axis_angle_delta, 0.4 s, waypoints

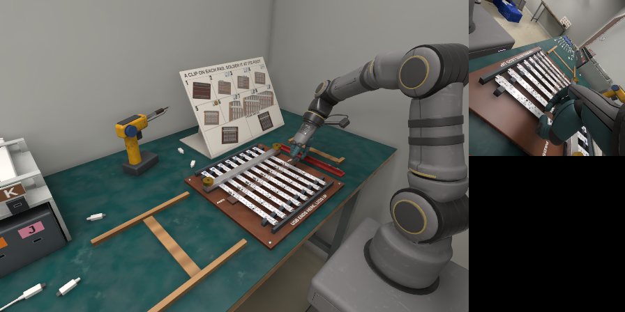R 398 -75 34, 1 0 -100, 8 100 0, 3, tips 15 28 90, 15 51 91, 5 37 62. Base. Camera 58 531 450, 62 -59 -52, -68 -73 2

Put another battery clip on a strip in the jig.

position: -4.9 -8.1 -0.6; rotation: -0.33 0.93 0.15 0.3; thumb: 0.0 0.1 0.0; index: 0.0 0.0 0.0; middle: 0.0 0.0 0.0
